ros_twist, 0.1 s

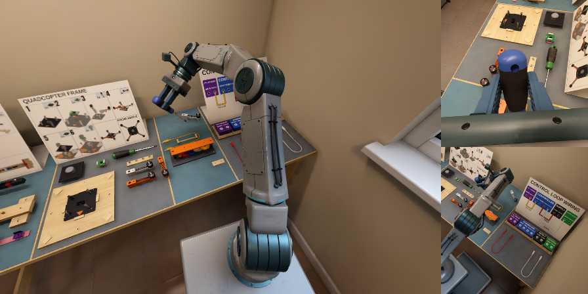R 594 181 269, -34 73 -60, 90 43 1, 33. Base. Camera -2 127 643, 63 -19 -75, -29 -96 0

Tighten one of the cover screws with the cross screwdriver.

twist: {linear: {x: -0.159, y: 0.027, z: 0.004}, angular: {x: 1.23, y: 0.71, z: 0.40}}
gripper: {position: 0.023}
cmd_vel: {linear: {x: 0.000, y: 0.000}, angular: {z: 0.00}}
